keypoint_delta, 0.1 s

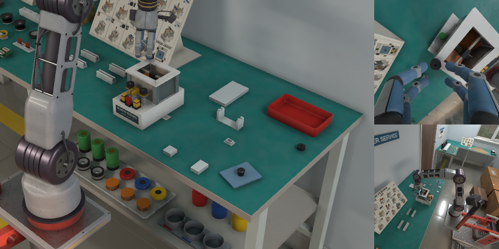R -114 933 1655, -7 100 0, -6 -1 -100, 34, tips 19 -25 146, 18 25 146, -18 24 146, -18 -24 146. Base. Camera 1100, 1 59 80, 100 -2 0

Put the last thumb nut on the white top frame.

R508480496497500503504500494t500500500i500500500m500500500r500500500 B500500500
